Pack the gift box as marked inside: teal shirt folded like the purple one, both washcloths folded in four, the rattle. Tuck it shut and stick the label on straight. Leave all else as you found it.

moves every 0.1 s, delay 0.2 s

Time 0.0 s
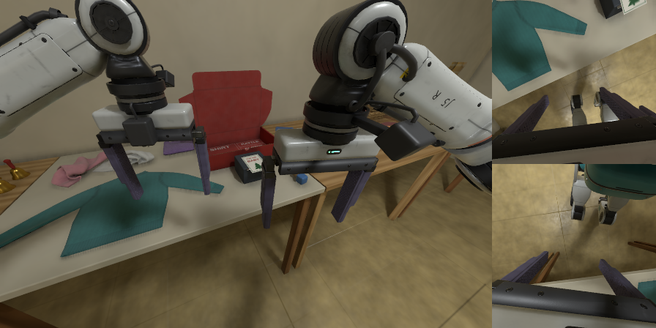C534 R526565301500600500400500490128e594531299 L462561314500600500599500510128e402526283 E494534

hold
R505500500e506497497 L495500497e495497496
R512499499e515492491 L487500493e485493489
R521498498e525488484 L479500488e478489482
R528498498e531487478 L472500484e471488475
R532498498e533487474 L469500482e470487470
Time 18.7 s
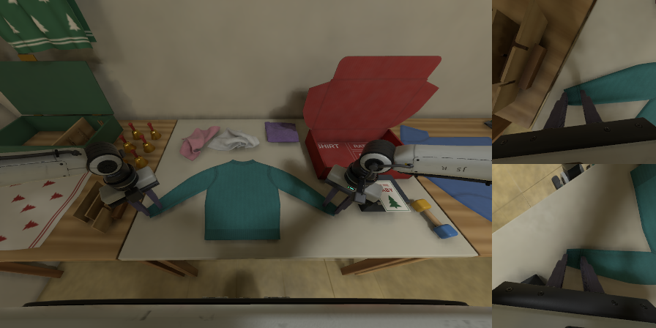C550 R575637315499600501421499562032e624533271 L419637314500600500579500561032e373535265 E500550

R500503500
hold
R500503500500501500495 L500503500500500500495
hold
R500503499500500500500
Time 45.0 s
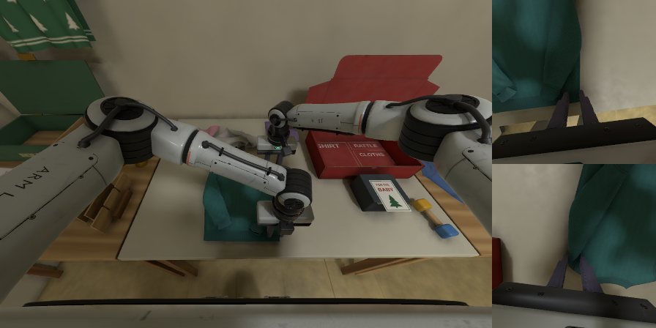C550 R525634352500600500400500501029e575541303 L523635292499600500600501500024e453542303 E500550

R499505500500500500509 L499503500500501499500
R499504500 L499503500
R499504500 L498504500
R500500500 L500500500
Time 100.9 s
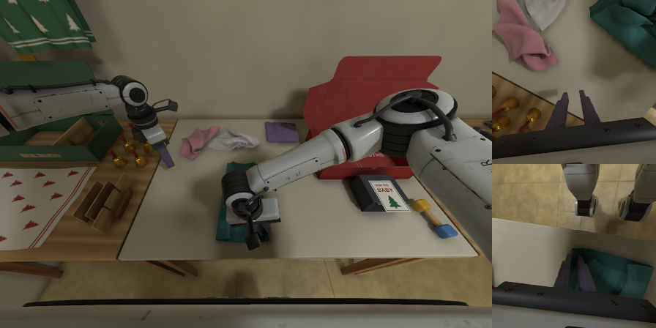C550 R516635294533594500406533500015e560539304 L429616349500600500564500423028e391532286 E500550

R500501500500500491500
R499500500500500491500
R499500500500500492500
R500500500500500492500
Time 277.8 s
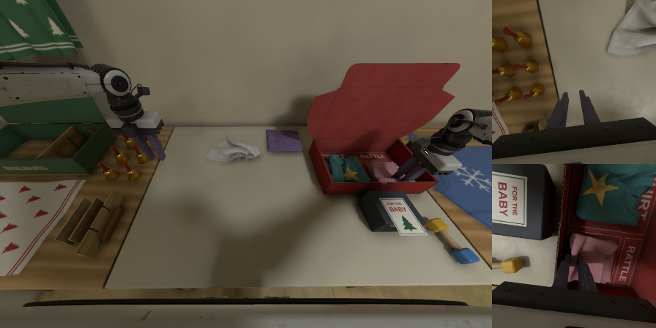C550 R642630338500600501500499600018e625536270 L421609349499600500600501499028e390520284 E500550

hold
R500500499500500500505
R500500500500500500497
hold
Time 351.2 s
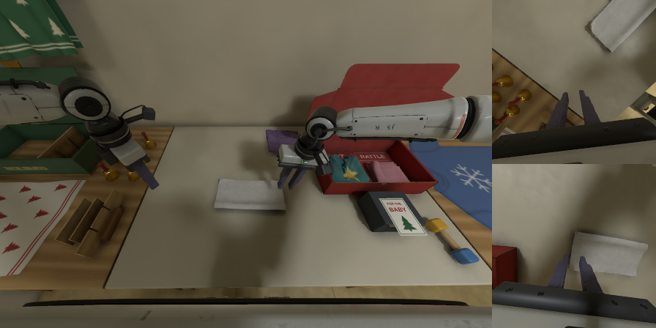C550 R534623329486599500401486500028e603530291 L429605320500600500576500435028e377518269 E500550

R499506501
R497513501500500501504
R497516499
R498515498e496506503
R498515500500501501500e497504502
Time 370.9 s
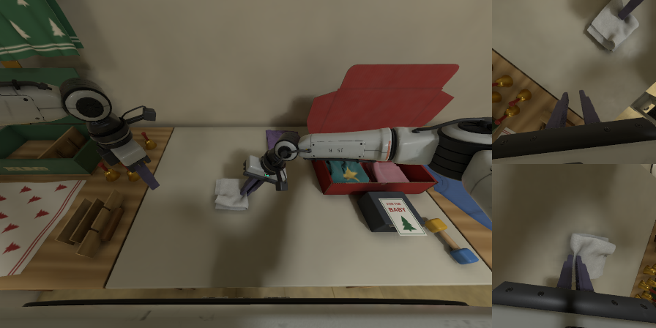C550 R498635329456590501410456501008e590547297 L429605320500600500576500435028e377518269 E500550

R496475499
R497469499e502482501
R498466500500501500500e504477500
R499465500500503499500
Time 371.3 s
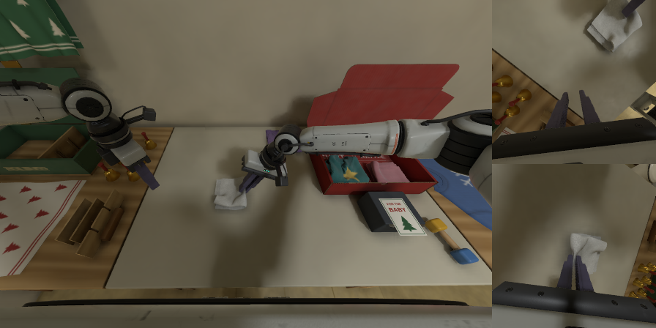C550 R497625328456590501410456501008e591541298 L429606320500600500576500435028e377518269 E500550

R500465499499504499500
R501466499499504499500
R501469500500504499500
R501471502500506498500
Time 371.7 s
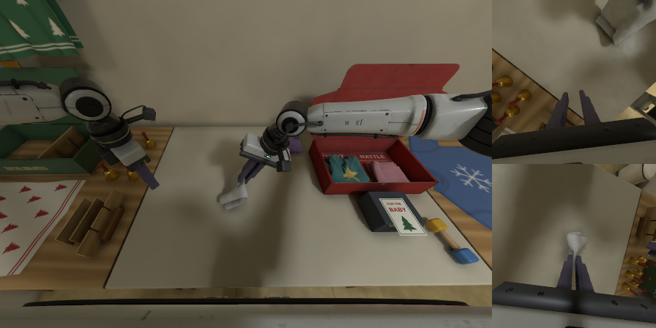C550 R497609328458591503410458506008e592531297 L429605320500600500576500435028e377518269 E500550

R506472503499509499500
R512473503499511500500
R521474503500512500500
R529476503500512500500
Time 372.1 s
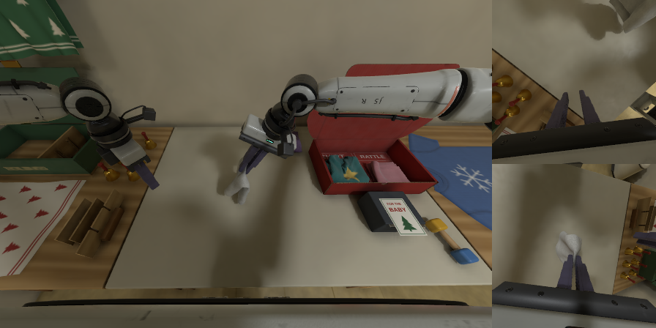C550 R500597329460591508410459517008e595524295 L429605320500600500576500435028e377518269 E500550

R533479504500512500500e527488481
R534483505500512500500e526489480
R533488505499511500500e523493481
R532492506499511500500
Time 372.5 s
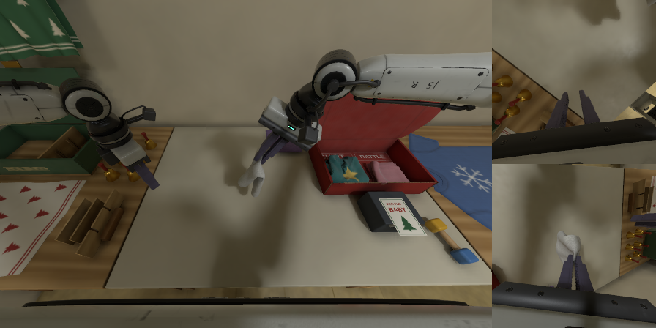C550 R513588331462591516415459533008e606519287 L429606320500600500576500435028e377518269 E500550

R531494506500511500500
R531494506501511501500
R532495506501511501500
R533496506500511501500
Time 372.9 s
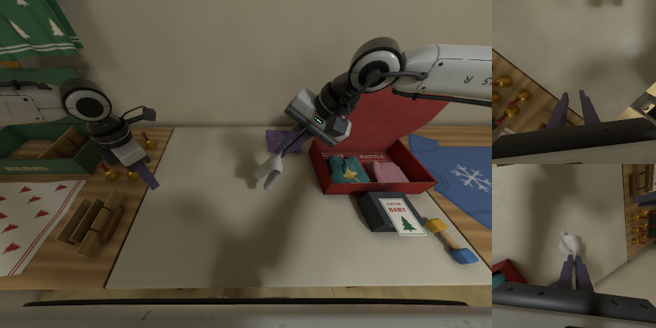C550 R527584333464591522422458546008e615519279 L429606320500600500576500435028e377518269 E500550

R533495507500510501500
R533495508501510500500
R534495508501511500500e513500481
R535497508501511501500
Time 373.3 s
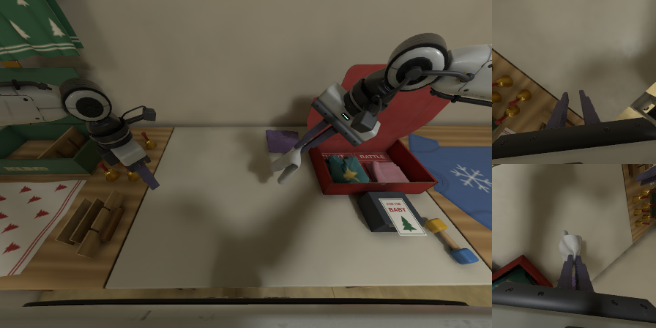C550 R542582336467590529431456557008e623521270 L429606320500600500576500435028e377518269 E500550

R536498507501511501500
R536499506500510500500
R535499507500510500500
R535499508501511501500
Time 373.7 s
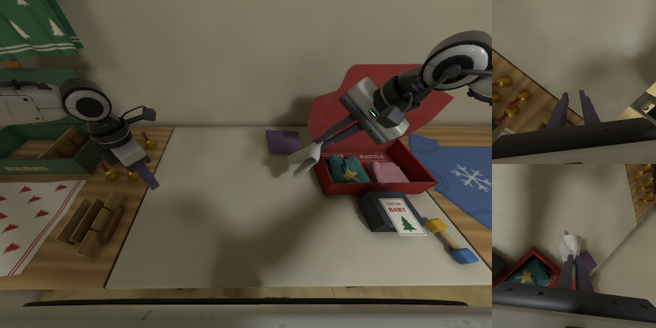C550 R557581339470589535441455567008e629523261 L429605320500600500576500435028e377518269 E500550

R535499508501511501500
R534499509501511501500
R534499509501510500500
R534499508501509500500e504501489
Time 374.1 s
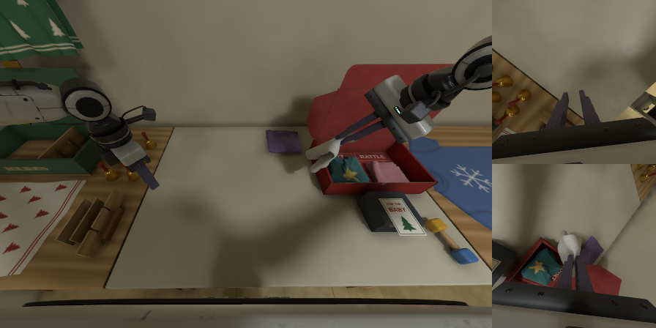C550 R573581343475588540453453575008e632526254 L429605320500600500576500435028e377518269 E500550

R533499508501509500500
R533499509501509501500
R533501509501509501500
R534502509501509500500
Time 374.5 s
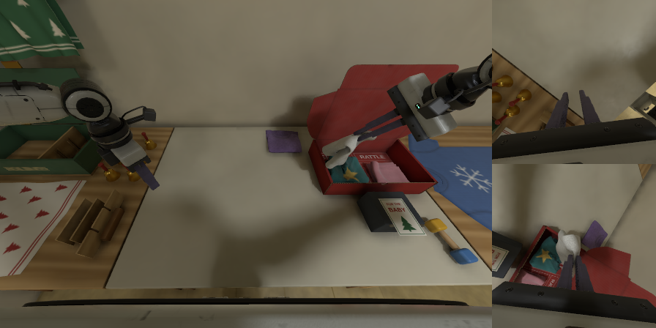C550 R588580347480587544464451580008e634527250 L429606320500600500576500435028e377518269 E500550

R535501509501508500500
R535501509502508500500
R535501509502509500500
R535501510501509500500
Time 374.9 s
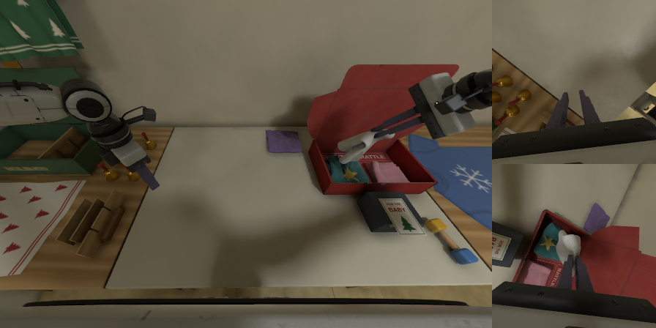C550 R603581351485586548474450582008e635529247 L429606320500600500576500435028e377518269 E500550

R534501509501509500500
R533502508501508500500
R533501508502508500500
R533500509502509500500
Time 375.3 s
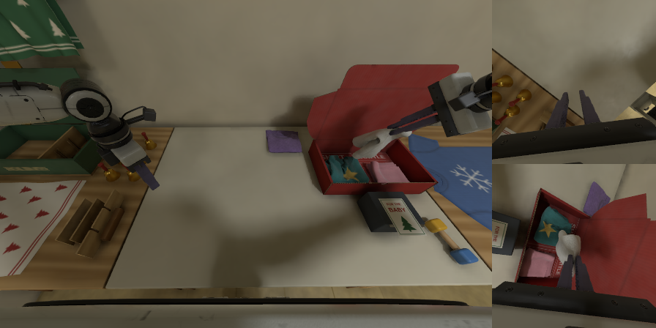C550 R618582355491586551485448584008e635530246 L429606320500600500576500435028e377518269 E500550

R534502508501508500500e499497501
R532505507501507500500
R531506506502507500500
R528507504501506500500
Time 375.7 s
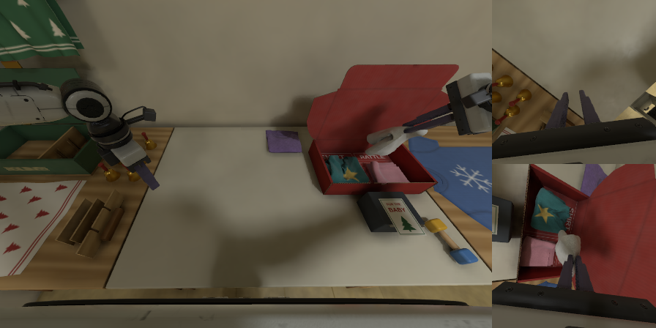C550 R632583358497585553494447584008e635529247 L429606320500600500576500435028e377518269 E500550

R522506504501504500500
R515505504501503500500
R508502502
hold
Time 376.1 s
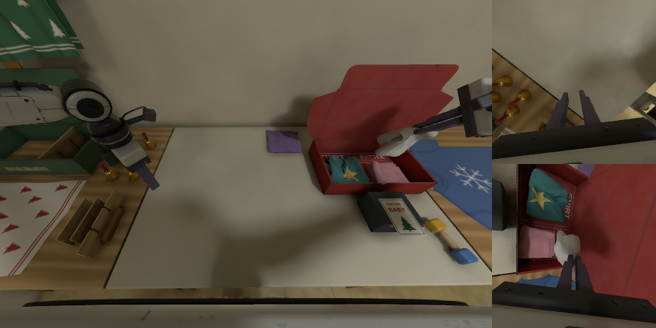C550 R642586360500584555500445584008e635530248 L429606320500600500576500435028e377518269 E500550

hold
hold
hold
hold
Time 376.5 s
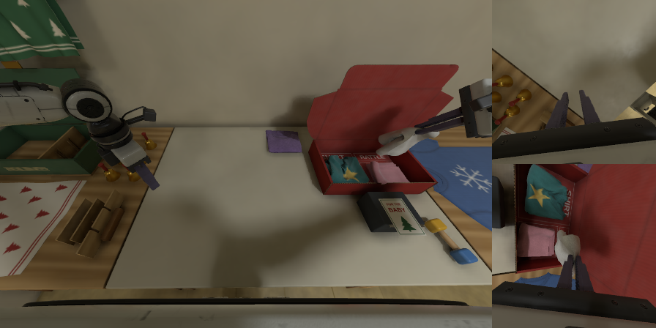C550 R643586360500584555500445584008e635530248 L429606320500600500576500435028e377518269 E500550

hold
hold
hold
hold
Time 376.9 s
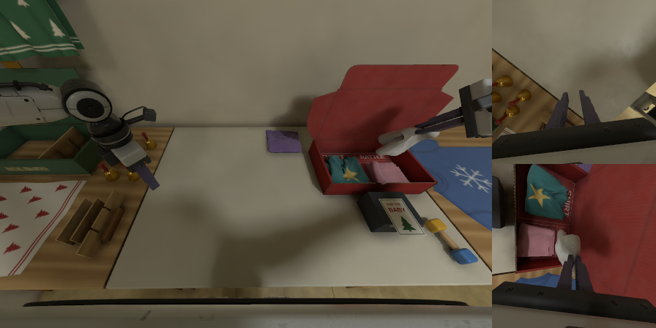C550 R643586360500584555500445584008e635530248 L429606320500600500576500435028e377518269 E500550

hold
hold
hold
hold
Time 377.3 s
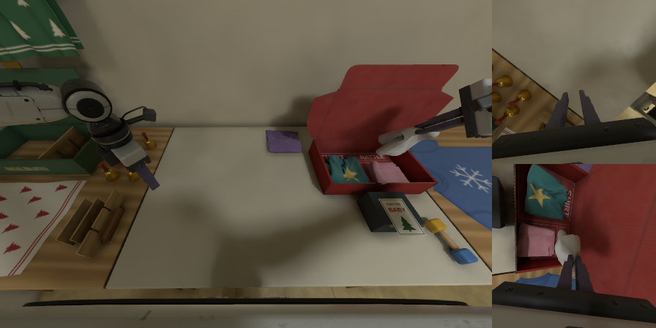C550 R643586360500584555500445584008e635530248 L429606320500600500576500435028e377518269 E500550

hold
R500504503
R499508506501501500500
R499511507502501500500
R499513508
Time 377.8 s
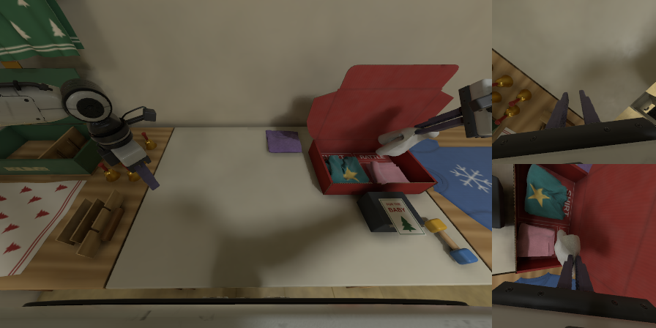C550 R643587361500584555500445584008e634530249 L429606320500600500576500435028e377518269 E500550

R500515507502500501500
R500516506503500500500
R501517503503501500500
R500517502
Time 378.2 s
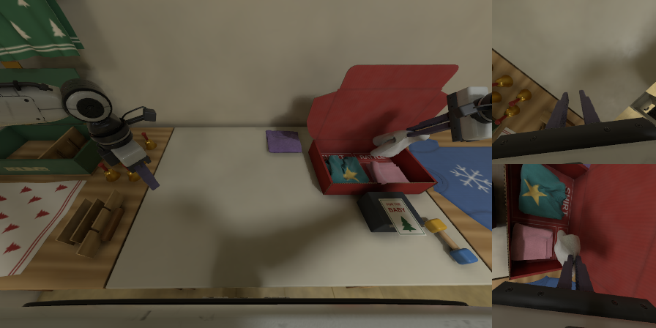C550 R642593364500582557501443582008e634532251 L429606320500600500576500435028e377518269 E500550

R500517502502500500500
R500517501502500500500
R501517498
R500516495
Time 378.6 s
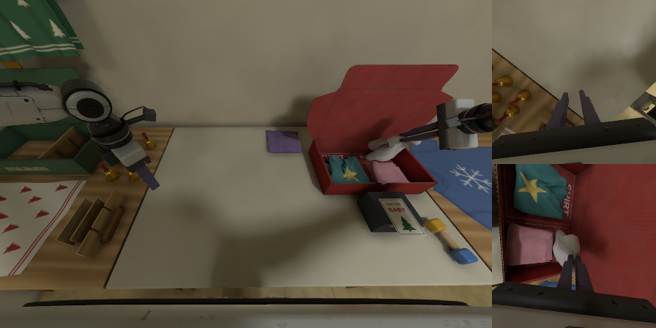C550 R642601365501580560501440580008e634534251 L429606320500600500576500435028e377518269 E500550

R500515491
R500514487
R500514486499500500500
R500514487
